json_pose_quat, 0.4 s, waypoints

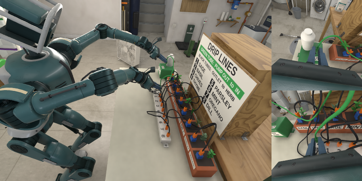R 607 136 880, 79 22 -57, 27 -96 0, 11. L 679 377 935, 82 -7 -57, -9 -100 0, 11. Base. Camera 429 -582 1435, 4 77 -64, 100 -1 6
{"right": {"position": [0.607, 0.136, 0.880], "rotation": [0.063, -0.877, -0.120, -0.461], "gripper": 0.011}, "left": {"position": [0.679, 0.377, 0.935], "rotation": [0.021, 0.885, -0.037, 0.464], "gripper": 0.011}, "base": [0.000, 0.000, 0.000]}

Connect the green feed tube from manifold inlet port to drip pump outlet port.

{"right": {"position": [0.607, 0.140, 0.858], "rotation": [0.060, -0.879, -0.117, -0.458], "gripper": 0.000}, "left": {"position": [0.682, 0.372, 0.909], "gripper": 0.000}}
